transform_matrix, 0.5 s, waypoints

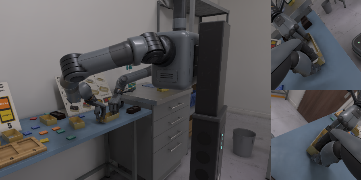R 487 -41 818, -1 3 -100, -14 99 4, 0, tips 16 41 123, 24 55 123, 6 53 124, -14 43 57. L 491 107 828, 1 6 -100, 6 100 6, 0, tips 17 -41 123, 24 -54 124, 6 -54 123, -14 -43 56. Base. Camera -266 852 1229, 54 -81 -21, -83 -55 -2
right matrix: -0.990 -0.139 -0.006 0.487 -0.139 0.990 0.035 -0.041 0.002 0.035 -0.999 0.818; gripper: 0.000; thumb: 0.016 0.041 0.123; index: 0.024 0.055 0.123; middle: 0.006 0.053 0.124; ring: -0.014 0.043 0.057
left matrix: -0.998 0.060 0.007 0.491 0.060 0.997 0.057 0.107 -0.003 0.058 -0.998 0.828; gripper: 0.000; thumb: 0.017 -0.041 0.123; index: 0.024 -0.054 0.124; middle: 0.006 -0.054 0.123; ring: -0.014 -0.043 0.056
base: 0.000 0.000 0.000

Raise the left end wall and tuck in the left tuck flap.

right matrix: -0.990 -0.143 -0.007 0.487 -0.143 0.989 0.034 -0.040 0.002 0.035 -0.999 0.818; thumb: 0.019 0.062 0.114; index: 0.023 0.039 0.115; middle: 0.006 0.046 0.121; ring: -0.013 0.043 0.057
left matrix: -0.999 0.038 0.006 0.488 0.038 0.997 0.068 0.099 -0.004 0.068 -0.998 0.841; thumb: 0.018 -0.047 0.121; index: 0.024 -0.052 0.124; middle: 0.006 -0.051 0.122; ring: -0.013 -0.043 0.056
